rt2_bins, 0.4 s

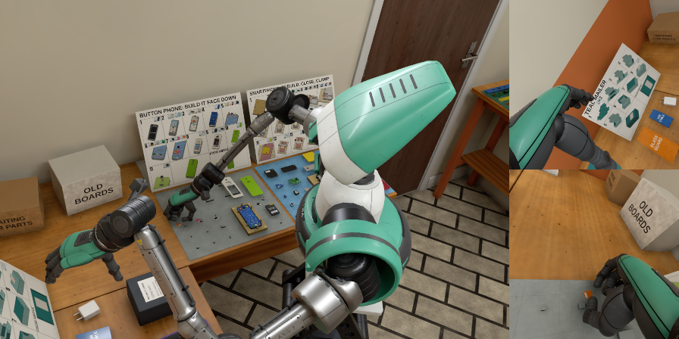R 468 -312 833, -1 20 -98, 100 9 1, 7, tips 17 31 106, 18 63 108, 6 43 74, -9 40 66, -21 39 59. L 530 276 1293, 0 0 -100, -100 0 0, 96, tips 15 12 123, 21 -106 124, 4 -106 125, -13 -107 122, -28 -104 102. Base. Camera 237 854 2098, 0 -76 -64, -99 -9 11

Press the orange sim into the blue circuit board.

0 130 130 128 131 127 184 237 128 128 128 128 128 128 128 128 128 128 128 128 128 128 128 128 128 128 128 128 128 0 128 128 128 128 128 128 128 128 128 128 128 128 128 128 128 128 128 128
